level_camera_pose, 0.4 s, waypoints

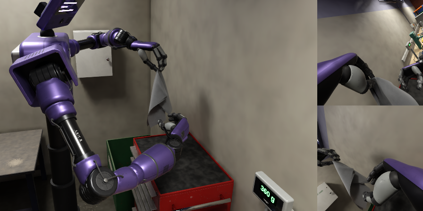R 55 686 1525, -51 9 86, 84 -18 51, 50, tips 26 44 218, 37 120 219, 7 120 220, -22 121 213, -48 125 191. L 3 413 1722, 47 86 -20, -79 51 34, 0, tips 28 -75 215, 37 -100 219, 7 -100 218, -21 -96 213, -48 -99 191. Camera 1049, 1 36 93, 100 -1 0
R514672631449509586584482551050t500500500i500500500m500500500r500500500l500500500 L501603680547586480421551534000t500500500i500500500m500500500r500500500l500500500

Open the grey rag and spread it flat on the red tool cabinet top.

R510672646448501585584483552050 L500579687553581474427559535000t501478491i499517493m500505498
